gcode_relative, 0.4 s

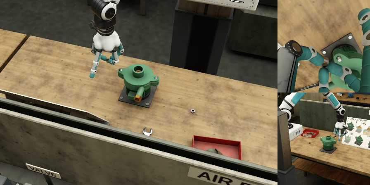R 490 -317 176, 0 -1 -100, -1 100 -1, 13, tips 0 -14 133, 89 -29 145, 10 11 133, -8 12 132, -100 -32 140. Base. Camera 1366 54 1090, -62 -17 -76, -27 96 1

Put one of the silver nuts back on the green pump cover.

G91 G1 X-10.9 Y43.4 Z-28.2 A0.3 B-0.1 C4.7 S0.0
